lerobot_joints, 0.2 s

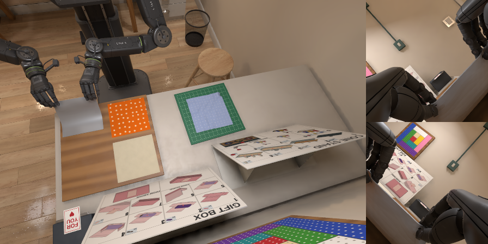R joints 59 68 -105 130 -41 -55 110, 470 -184 946, 62 17 -76, 74 20 65, 0, tips 13 31 105, 17 42 106, 3 43 107, -10 39 102, -23 40 92. L joints 30 19 -74 115 -37 -70 71, 470 -60 944, 63 -17 -76, -73 20 -65, 0, tips 13 -33 105, 19 -44 106, 2 -42 106, -11 -39 102, -24 -40 92. Torso joints 772. Base. Camera 944 160 1633, -37 16 -91, 26 96 6
{"right_j1.pos": 59.2, "right_j2.pos": 67.8, "right_j3.pos": -104.9, "right_j4.pos": 129.5, "right_j5.pos": -40.5, "right_j6.pos": -54.8, "right_j7.pos": 110.3, "right_grip.pos": 0, "right_thumb_x.pos": 12.8, "right_thumb_y.pos": 31.4, "right_thumb_z.pos": 105.2, "right_index_x.pos": 17.2, "right_index_y.pos": 42.3, "right_index_z.pos": 105.5, "right_middle_x.pos": 3.3, "right_middle_y.pos": 43.0, "right_middle_z.pos": 106.5, "right_ring_x.pos": -10.1, "right_ring_y.pos": 38.6, "right_ring_z.pos": 102.0, "right_little_x.pos": -22.8, "right_little_y.pos": 40.1, "right_little_z.pos": 91.8, "left_j1.pos": 29.8, "left_j2.pos": 19.2, "left_j3.pos": -74.2, "left_j4.pos": 114.9, "left_j5.pos": -36.7, "left_j6.pos": -69.7, "left_j7.pos": 71.2, "left_grip.pos": 0, "left_thumb_x.pos": 13.3, "left_thumb_y.pos": -32.7, "left_thumb_z.pos": 105.1, "left_index_x.pos": 19.5, "left_index_y.pos": -43.7, "left_index_z.pos": 106.0, "left_middle_x.pos": 2.2, "left_middle_y.pos": -42.1, "left_middle_z.pos": 106.1, "left_ring_x.pos": -10.8, "left_ring_y.pos": -38.6, "left_ring_z.pos": 102.5, "left_little_x.pos": -23.6, "left_little_y.pos": -40.1, "left_little_z.pos": 91.9, "t1.pos": 771.8, "forward.pos": 0.0, "left.pos": 0.0, "turn_left.pos": 0.0}

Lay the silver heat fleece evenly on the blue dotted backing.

{"right_j1.pos": 63.0, "right_j2.pos": 68.4, "right_j3.pos": -103.6, "right_j4.pos": 130.5, "right_j5.pos": -33.3, "right_j6.pos": -52.7, "right_j7.pos": 106.6, "right_grip.pos": 0, "right_thumb_x.pos": 14.1, "right_thumb_y.pos": 49.4, "right_thumb_z.pos": 98.4, "right_index_x.pos": 16.5, "right_index_y.pos": 31.4, "right_index_z.pos": 100.6, "right_middle_x.pos": 3.9, "right_middle_y.pos": 36.1, "right_middle_z.pos": 103.0, "right_ring_x.pos": -10.1, "right_ring_y.pos": 38.5, "right_ring_z.pos": 102.0, "right_little_x.pos": -22.6, "right_little_y.pos": 40.6, "right_little_z.pos": 91.8, "left_j1.pos": 30.7, "left_j2.pos": 17.9, "left_j3.pos": -70.0, "left_j4.pos": 115.7, "left_j5.pos": -31.6, "left_j6.pos": -70.0, "left_j7.pos": 66.1, "left_grip.pos": 0, "left_thumb_x.pos": 14.5, "left_thumb_y.pos": -49.0, "left_thumb_z.pos": 98.7, "left_index_x.pos": 17.2, "left_index_y.pos": -34.2, "left_index_z.pos": 102.0, "left_middle_x.pos": 4.0, "left_middle_y.pos": -36.6, "left_middle_z.pos": 103.3, "left_ring_x.pos": -10.8, "left_ring_y.pos": -38.9, "left_ring_z.pos": 102.3, "left_little_x.pos": -23.6, "left_little_y.pos": -40.0, "left_little_z.pos": 91.9, "t1.pos": 771.7, "forward.pos": -0.2, "left.pos": -0.1, "turn_left.pos": 0.0}
